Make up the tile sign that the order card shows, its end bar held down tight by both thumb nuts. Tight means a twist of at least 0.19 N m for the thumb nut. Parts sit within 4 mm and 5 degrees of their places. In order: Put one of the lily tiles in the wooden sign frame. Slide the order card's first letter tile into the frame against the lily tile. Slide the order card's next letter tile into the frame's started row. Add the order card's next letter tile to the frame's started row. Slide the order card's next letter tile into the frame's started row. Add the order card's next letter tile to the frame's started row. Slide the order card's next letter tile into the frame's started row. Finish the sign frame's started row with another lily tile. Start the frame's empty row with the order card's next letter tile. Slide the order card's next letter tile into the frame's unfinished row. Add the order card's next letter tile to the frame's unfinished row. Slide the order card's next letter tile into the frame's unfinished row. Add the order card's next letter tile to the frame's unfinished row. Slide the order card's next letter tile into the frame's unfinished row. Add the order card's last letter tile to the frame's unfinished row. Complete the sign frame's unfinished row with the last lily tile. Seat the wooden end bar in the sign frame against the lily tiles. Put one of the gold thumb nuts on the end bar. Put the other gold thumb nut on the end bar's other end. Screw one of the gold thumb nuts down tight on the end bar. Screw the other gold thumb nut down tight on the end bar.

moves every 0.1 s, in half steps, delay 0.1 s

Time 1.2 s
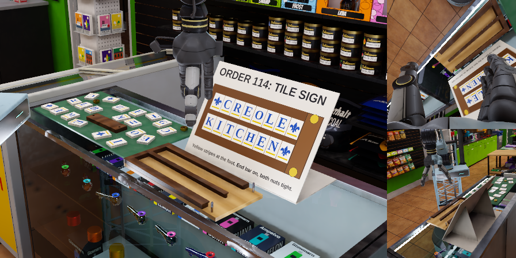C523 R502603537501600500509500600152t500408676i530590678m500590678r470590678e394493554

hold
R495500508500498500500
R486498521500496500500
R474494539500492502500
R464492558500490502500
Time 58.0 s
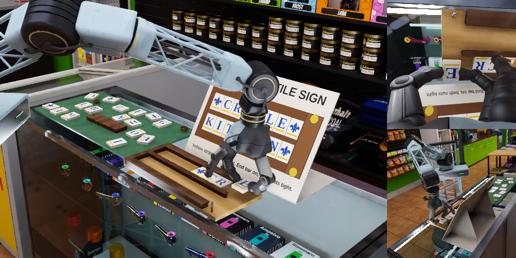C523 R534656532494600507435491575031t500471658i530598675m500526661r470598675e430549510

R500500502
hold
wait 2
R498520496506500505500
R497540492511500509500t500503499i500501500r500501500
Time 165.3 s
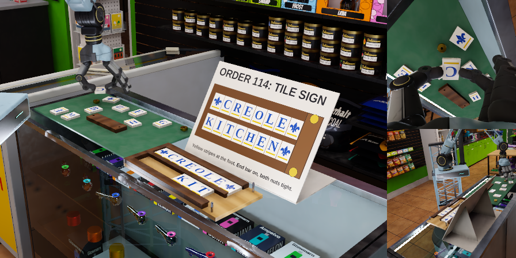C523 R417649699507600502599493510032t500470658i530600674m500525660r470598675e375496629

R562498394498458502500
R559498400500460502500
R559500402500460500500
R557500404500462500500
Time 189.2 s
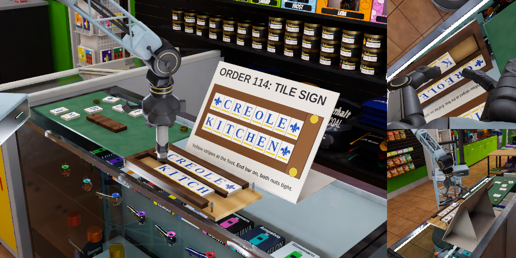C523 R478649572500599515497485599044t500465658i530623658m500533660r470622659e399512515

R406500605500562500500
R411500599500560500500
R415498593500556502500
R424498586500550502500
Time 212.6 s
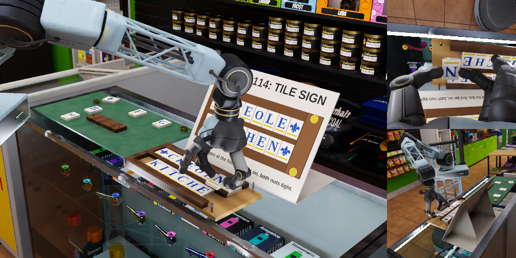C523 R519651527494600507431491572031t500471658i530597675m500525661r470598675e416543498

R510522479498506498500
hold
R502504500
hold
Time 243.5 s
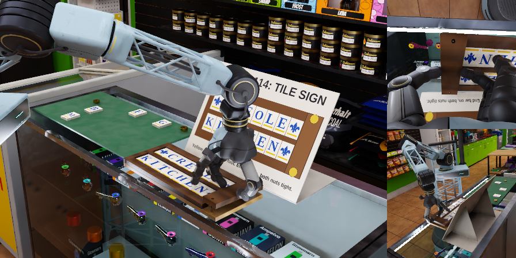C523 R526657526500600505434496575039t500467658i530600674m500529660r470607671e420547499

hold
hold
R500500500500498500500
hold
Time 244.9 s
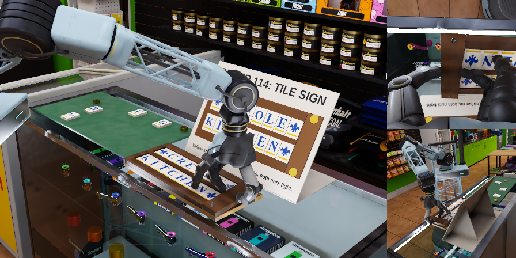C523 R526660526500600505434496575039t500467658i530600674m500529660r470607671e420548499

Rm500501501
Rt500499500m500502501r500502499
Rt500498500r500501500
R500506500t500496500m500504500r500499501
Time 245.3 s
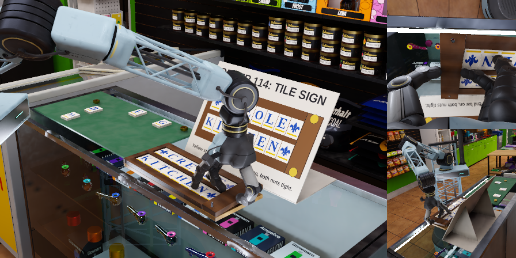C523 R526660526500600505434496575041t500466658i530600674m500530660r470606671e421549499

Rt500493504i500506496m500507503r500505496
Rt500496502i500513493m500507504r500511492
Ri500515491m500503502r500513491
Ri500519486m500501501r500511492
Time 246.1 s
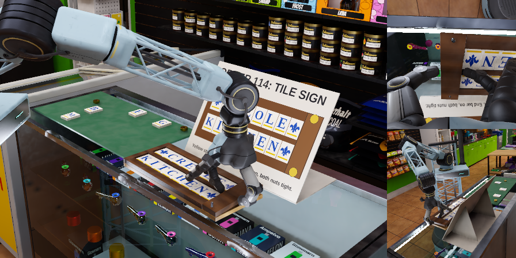C523 R526660526500600505434496575052t500461660i530623658m500536663r470622659e421548499

Ri500503497
Rr500502498
Rm500499500
R500494500e498502496
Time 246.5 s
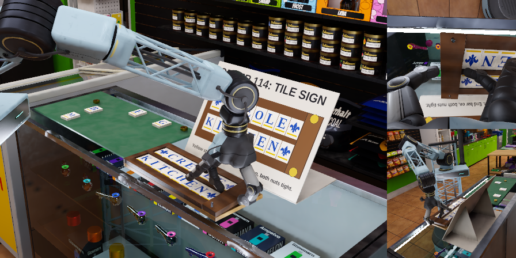C523 R526660526500600505434496575052t500462660i530622659m500537663r470622659e421548499

R500484500e496498498
R500476500500500502500e498494502
R500472502499500506500
R513478511t500503497i500503497m500497497r500502498
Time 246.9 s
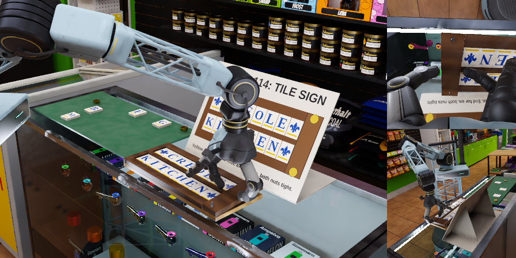C523 R526657526499600505434496575051t500462660i530622659m500536663r470623659e420548499

R533490528498500504500t500507497m500493497
R550498544t500510498m500490498
R557502550t500510499i500503497m500489499
R544504539m500495500
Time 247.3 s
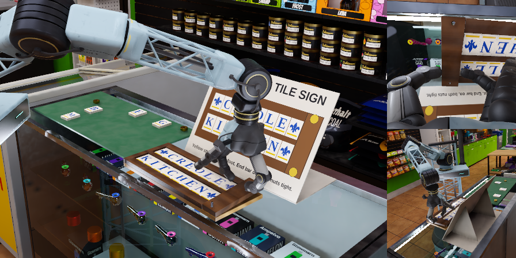C523 R533654532496600504434495575036t500469658i530621660m500529660r470622660e426549504

R522506520t500506500m500495500
R506508505t500501500i500503497m500499499r500502498
R498512500t500498501m500499500r500503497
R500512500t500501500i500504496m500498500
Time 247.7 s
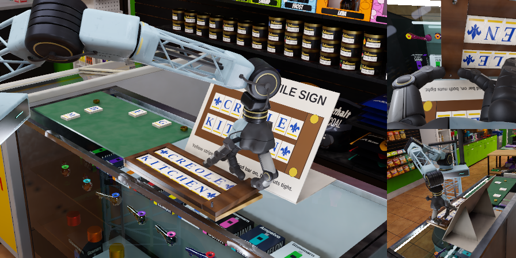C523 R537656535496600504434495575025t500474658i530621661m500523660r470621660e431553509

Rt500499500i500504496r500503497
Rt500503498i500502499m500495498r500501499
Rt500501500i500505496m500499500r500504497
Rt500502499i500503497m500498499r500503497
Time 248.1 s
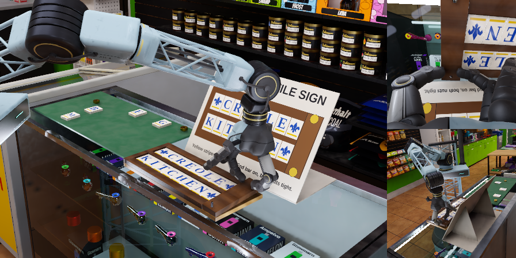C523 R537657536496600504434495575022t500475657i530621661m500520659r470620661e431553509

R500502500t500501501i500503497m500502501r500504496
R500504500
R500508500
R500508500
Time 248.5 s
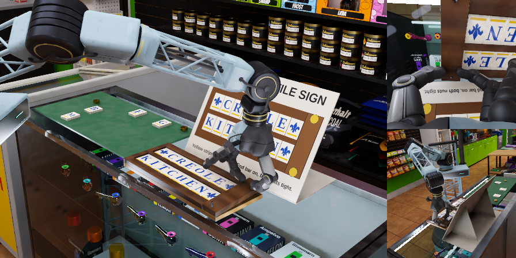C523 R537658536497600504434495575022t500476658i530624657m500521660r470624657e432553509

R498508500
R498512500
R498514500
R500518500t500500501m500500501
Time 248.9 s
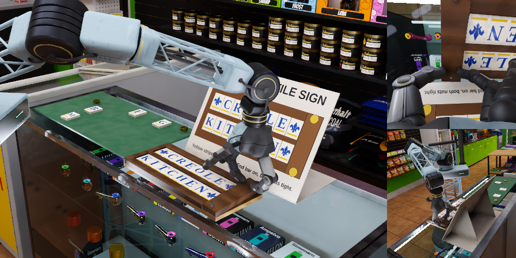C523 R537658536497600504434495575022t500476657i530624657m500522659r470624657e432554508

R500520502
R500500500500500500500t500501500i500497503m500497500r500497503
Rt500502500i500493506m500496500r500493506
Ri500493506r500493506
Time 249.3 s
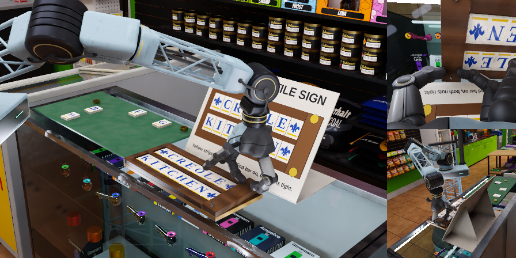C523 R537658535497600504434496575020t500477657i530623658m500520659r470623658e431553508

Rt500502500i500492506m500497500r500492506
Ri500492506r500492506
Ri500492506m500499500r500492506
R498498502i500492505m500501500r500492505
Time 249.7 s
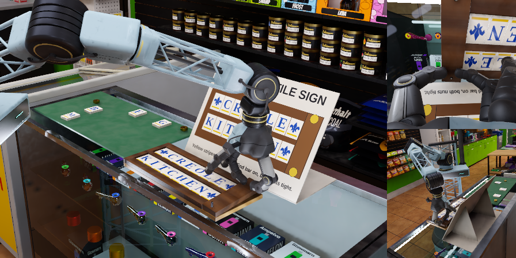C523 R537658535497600504434495575015t500479657i530613666m500517658r470613666e431553508

R498492502502500502500t500499500i500496503r500495503
R498486502t500497502i500514489m500505502r500514489
R500490502500502502500t500494501i500515489m500508502r500516489
Rt500491501i500512490m500510501r500514490
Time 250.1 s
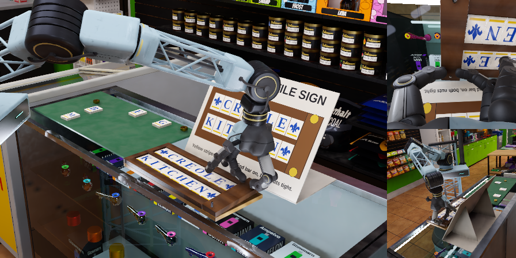C523 R537657536496600504434494575019t500477657i530616664m500520659r470615664e431553509

Ri500506495
Rr500502498
hold
hold
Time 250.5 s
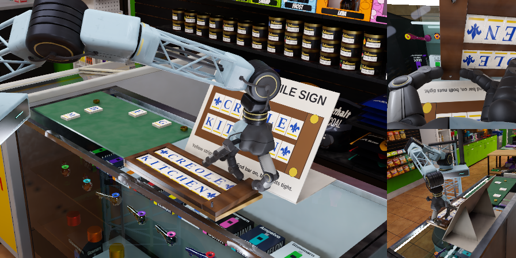C523 R537657536496600504435494576035t500469658i530625656m500528660r470625657e432553509

hold
R494498495t500499500m500501500
R480496482t500496500m500504500
R467492470
R473492475
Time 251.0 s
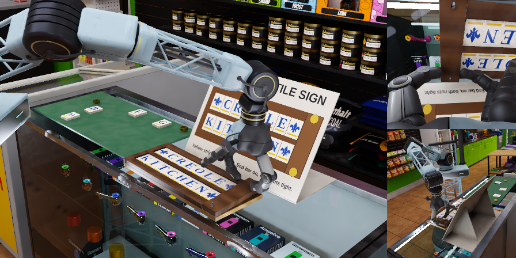C523 R534656534496600504435495576039t500467658i530625657m500530660r470625657e430552508

hold
hold
hold
hold
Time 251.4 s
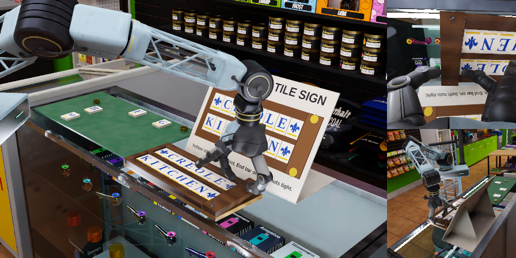C523 R532656532496600504435494576043t500465658i530625657m500532660r470625657e427549506

hold
hold
R500498500
R500496500
R500494500
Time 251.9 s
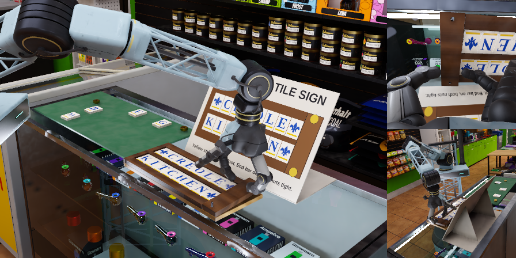C523 R532655532496600504435494576043t500465658i530625657m500532660r470625657e427550506

R502494502t500499500m500498500
R518496516t500502500m500495500
R533500528500498500500t500506500m500492500
R529506525t500507500m500495500
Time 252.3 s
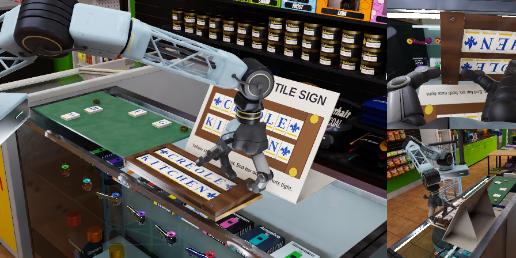C523 R533654533496600504435494576042t500465658i530625657m500530660r470625657e428550507

R513508511m500495500
R500508500t500504500m500496500
R500510500
R500510500t500503500
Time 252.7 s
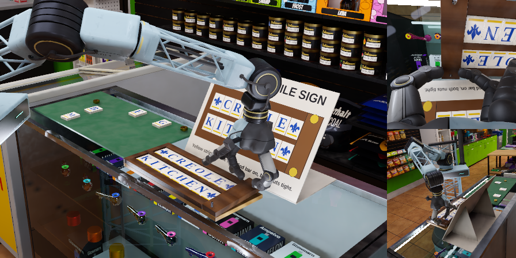C523 R537656536496600504434494575029t500472658i530625657m500524660r470625657e432552509

R500504500t500503500
Rt500500499i500499501m500498499r500499501
Rt500501498i500496503m500495498r500495504
Rt500502500i500499500m500500501r500500499
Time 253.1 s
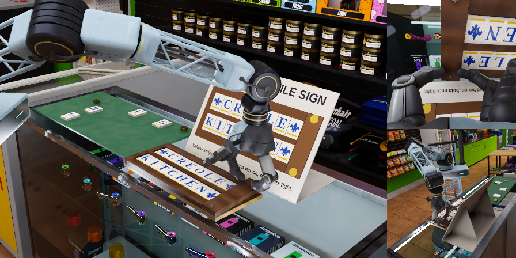C523 R537657536496600504434494575024t500474658i530625657m500522660r470625657e432553509

R500502500t500502500i500500499m500499500r500499500
R500504500t500500501i500503498m500502501r500503497
R500506500t500501500r500502499
R500508500r500501500
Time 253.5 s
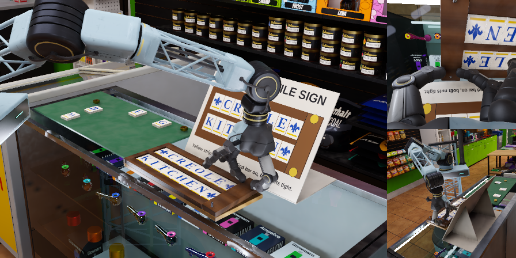C523 R537657536496600504434494575021t500475658i530624657m500520660r470623658e432553509

R498508500t500501500r500501500
R498510500
R500512500m500501501
R500514500t500500501
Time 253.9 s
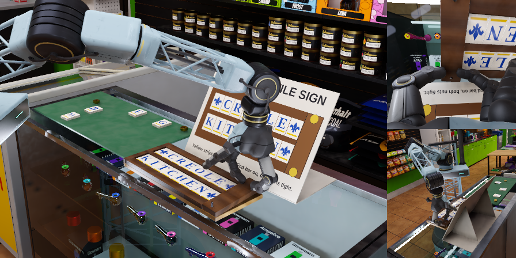C523 R537658536496600504434495575021t500476657i530625657m500521659r470625656e432553509

R498516502
R498520502t500500502m500501502
R500500500
R500500500
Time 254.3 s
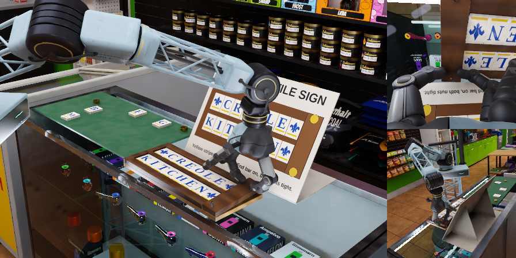C523 R537658536497600504434495575021t500477657i530625657m500521659r470624658e432553509

Rt500499502
R498504502500500500500
Rm500501501
hold
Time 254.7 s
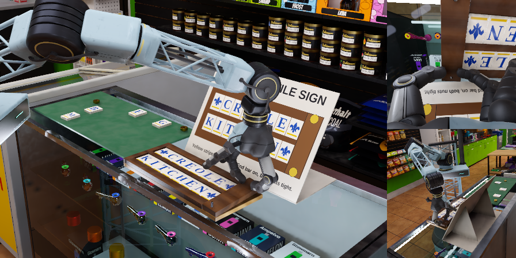C523 R537658536497600504434495575021t500477658i530625657m500521660r470624658e432553509

R498502502
R496494502
R496490502t500496501m500504501
R498494500t500493500m500507500
R493498493t500498499m500502499
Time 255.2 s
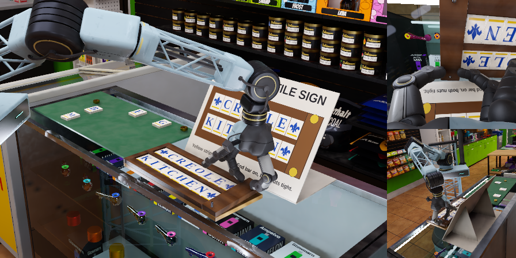C523 R537657536496600504434495575026t500475659i530625657m500524661r470624658e431552509

R478498478t500497499m500503499
R467492470500502500500t500495499m500505499
R476492479t500493500m500506500
R493498493m500505500
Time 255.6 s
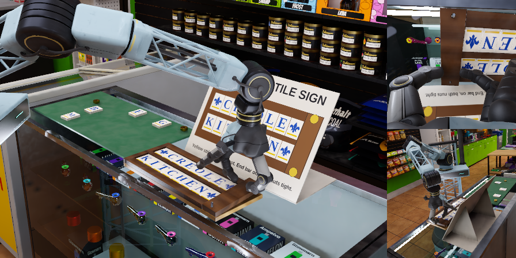C523 R532656532497600504435495576036t500470658i530625657m500529660r470624658e428550507

hold
hold
hold
hold
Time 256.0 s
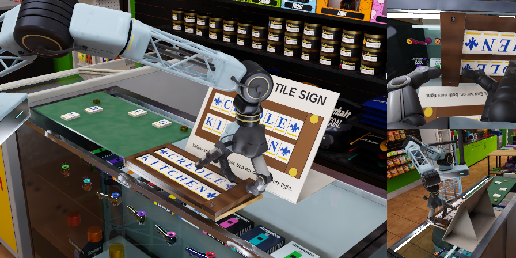C523 R532656532496600504435495576044t500465658i530625657m500532660r470624658e427549506

R504502504498498498500
R507502509496498496500t500497502m500503502
R507506509t500496503m500504503
R504510504
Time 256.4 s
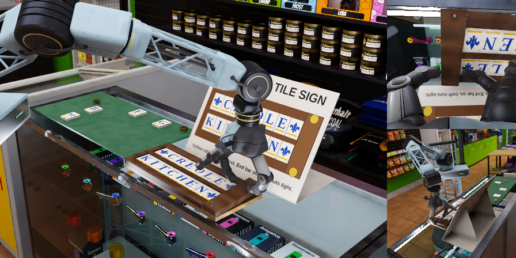C523 R533656533498600503434497575046t500464659i530625657m500534661r470624658e428549507

R500514498t500498501
R500514498
hold
hold
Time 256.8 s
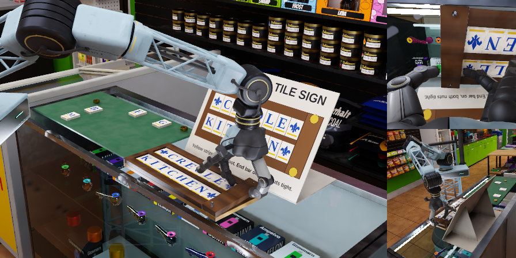C523 R533659532498600502434497575051t500462661i530625657m500536663r470624658e428550507

hold
Rt500504497m500497497
Rt500506497m500495497
hold
Rt500502499m500496499
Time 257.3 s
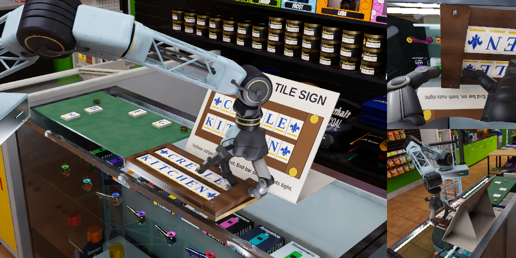C523 R533659533498600502434497575044t500465658i530625657m500533660r470624658e428550507

Rt500501500m500495500
Rt500501500m500495500
Rt500505500m500501500
Rt500503500i500499501m500498499r500499500
Rt500505499i500495504m500495498r500496503
Ri500492507r500493506
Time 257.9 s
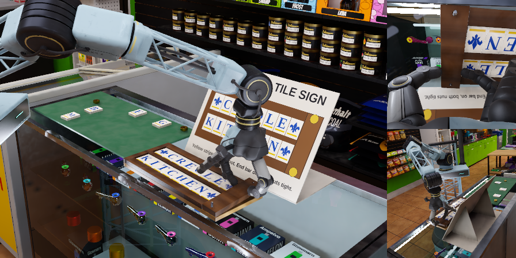C523 R533659532498600502434497575040t500468658i530625657m500531660r470623658e428550507

Ri500493506r500494504
Ri500492506r500496503
Ri500493505r500497502
Rt500504498
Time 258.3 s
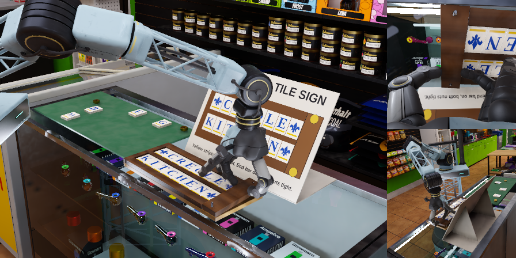C523 R533659532498600502434497575039t500468658i530616664m500530660r470611668e428550507

Ri500494504
Ri500494504r500502498
hold
R500502500i500496502
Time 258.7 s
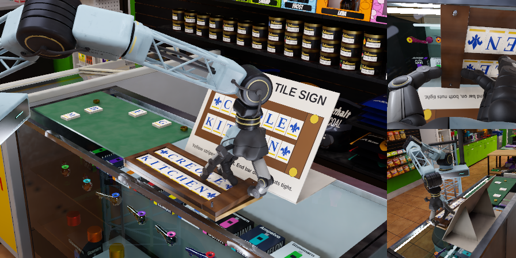C523 R533659532498600502434497575039t500467658i530609669m500530660r470607671e428550507

R500504500
R500508500i500497501
R500512500i500496502
R500516500
R500516500
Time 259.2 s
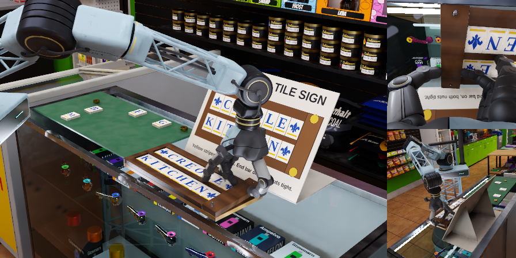C523 R533659533498600503434497575039t500467658i530603672m500530659r470605672e429550507

hold
hold
R500506500496500498500
R502500498
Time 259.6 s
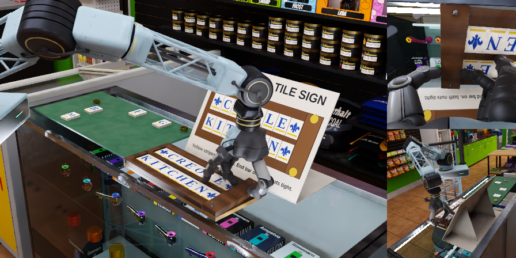C523 R533659532498600503434496575040t500467658i530603672m500530659r470605672e429550507

R502500498496500498500
R504500498
R506502501
R506504503
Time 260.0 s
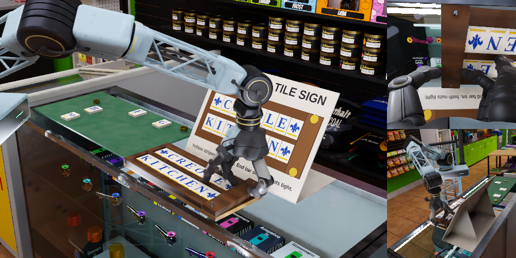C523 R534659532498600502434497575039t500468658i530603672m500531660r470605672e429550507

R504504504
R501502506
R499504506
hold
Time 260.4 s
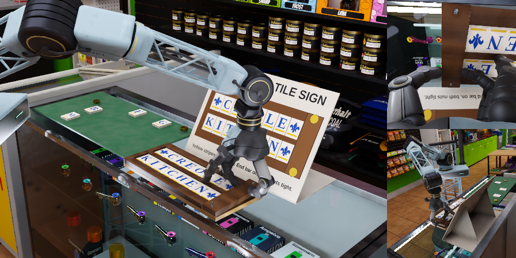C523 R534659533498600502434497575039t500468658i530603672m500531660r470606672e429550508

R498504502
R500506498
hold
hold
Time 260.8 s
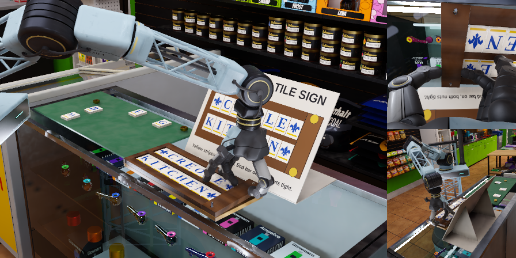C523 R534659533498600502434497575039t500468658i530603672m500530660r470606672e429550508

hold
R500500500500500500500
hold
hold
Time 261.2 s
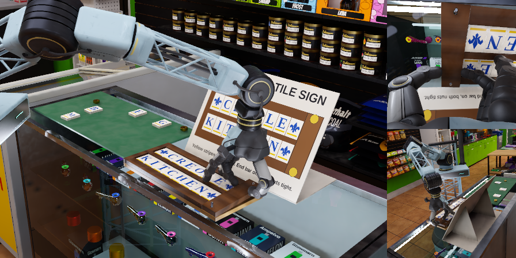C523 R534659533497600504434495575039t500468658i530602673m500530660r470605672e429551507

hold
hold
hold
R500502500500500500500
R500506500
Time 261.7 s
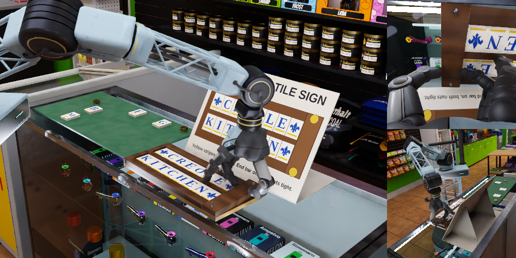C523 R534659533497600503434496575039t500468658i530602673m500530660r470605672e429551508

R498508500
R498508500500502500500
R498512500
R500514500
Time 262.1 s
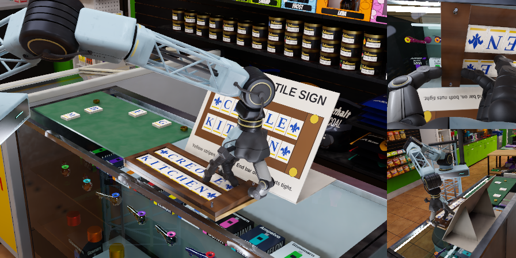C523 R534660533496600504434494575039t500468658i530603673m500530660r470605672e430552507

hold
hold
hold
R498506500t500502499i500498501m500497499r500501500
